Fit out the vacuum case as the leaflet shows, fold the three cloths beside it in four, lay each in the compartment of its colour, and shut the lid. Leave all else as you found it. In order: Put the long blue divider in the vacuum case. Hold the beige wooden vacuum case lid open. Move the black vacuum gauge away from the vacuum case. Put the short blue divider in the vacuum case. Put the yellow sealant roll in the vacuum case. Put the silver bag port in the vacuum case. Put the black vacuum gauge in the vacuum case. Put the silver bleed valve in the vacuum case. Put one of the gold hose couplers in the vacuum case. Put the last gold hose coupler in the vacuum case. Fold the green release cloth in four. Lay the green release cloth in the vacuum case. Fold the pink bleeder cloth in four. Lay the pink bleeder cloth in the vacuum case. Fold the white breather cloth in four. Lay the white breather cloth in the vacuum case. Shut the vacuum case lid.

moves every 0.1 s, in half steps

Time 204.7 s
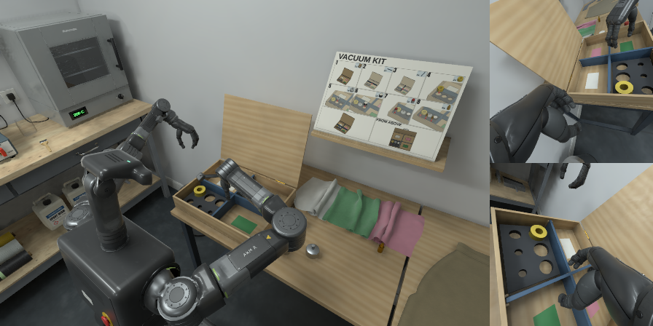C537 R472694458501600501490499599062t515508624i524585625m507586625r490541565l478539559e521652373 L417681532498599483400499502032t515477624i521430625m504430625r488430621l473428609e368653474

R590500436498504500500e548510418
R588498436498506502500e542510416
R586500436e536510414
R588498436500504500500e530508414
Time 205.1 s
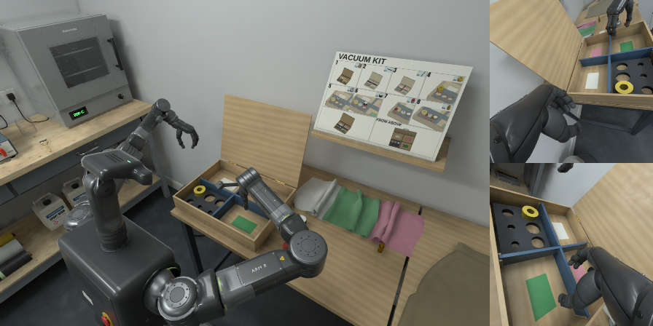C537 R490694445500600500493500600062t515508624i524585625m507586625r490541565l478539559e530654354 L417681532499599483400499502032t515477624i521430625m504430625r488430621l473428609e368653474

R588498436500504500500e524508414
R592500434500506500500
R590500434500506500500
R588500436
